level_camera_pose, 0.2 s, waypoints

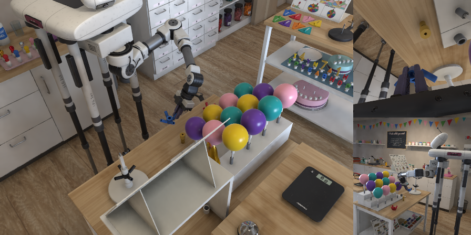R -55 1071 1113, -45 88 -17, 47 7 -88, 11. Base. Camera 2004, -3 70 72, 100 5 0
R486768528455588483547507412011 B500500500

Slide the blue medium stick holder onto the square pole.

R479762518454587484545507411000
